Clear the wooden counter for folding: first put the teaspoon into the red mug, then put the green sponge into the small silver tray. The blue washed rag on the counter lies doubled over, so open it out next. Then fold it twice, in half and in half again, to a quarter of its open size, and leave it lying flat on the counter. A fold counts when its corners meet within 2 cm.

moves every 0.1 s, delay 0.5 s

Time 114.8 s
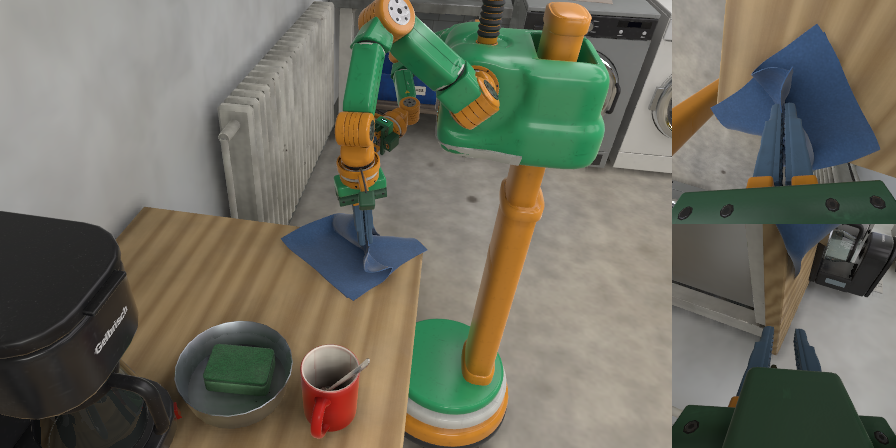C537 R504650511434526430495405470022e546617600 L515645441503599513403506476002e523553471

hold
hold
hold
hold
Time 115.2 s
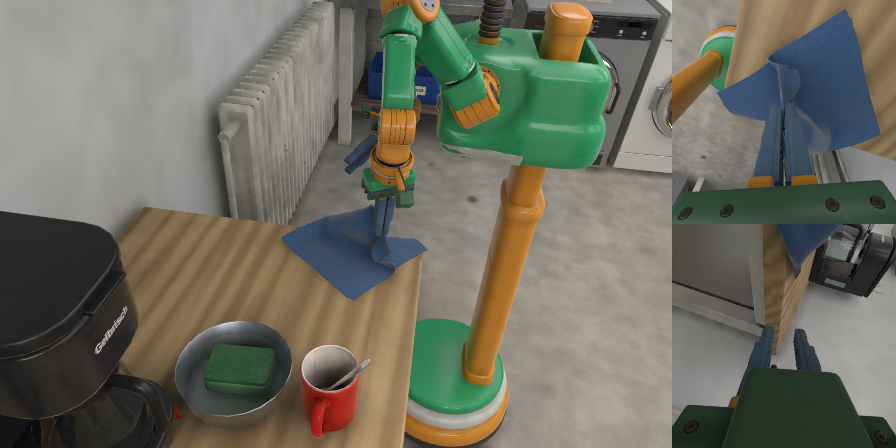C537 R504650511434526430495405470022e546617601 L519644443498599517404503472002e527550469

hold
hold
hold
hold
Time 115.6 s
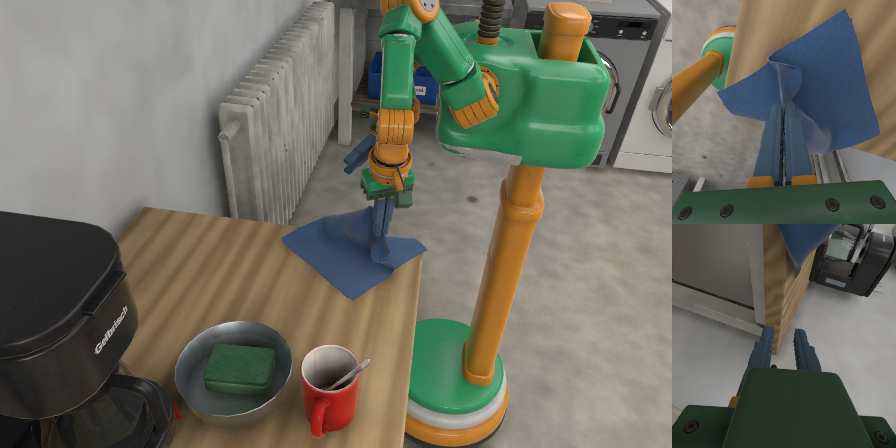C537 R504650511434526430495405470022e546617600 L519644443498599517404503472002e527550469

L510504508504496505500
L518508516509492509500
L521510519511491509500e516496472
L520511518510492508500e508503473
L517513517509493507500e505508471
